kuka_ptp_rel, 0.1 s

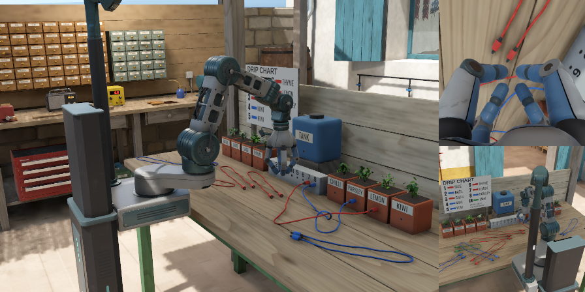R joints 43 -48 16 109 2 55 32, 545 -88 952, 1 -2 -100, 88 -47 2, 23, tips 0 -21 157, 21 0 158, 0 20 157, -21 0 158. Torso joints 594. Base. Camera -435 -1427 1466, 45 86 -24, 88 -48 -3

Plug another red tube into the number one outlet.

PTP_REL {A1 -0.54, A2 0.20, A3 -2.52, A4 2.55, A5 -0.14, A6 -0.22, A7 8.39}
GRIP(22.7)
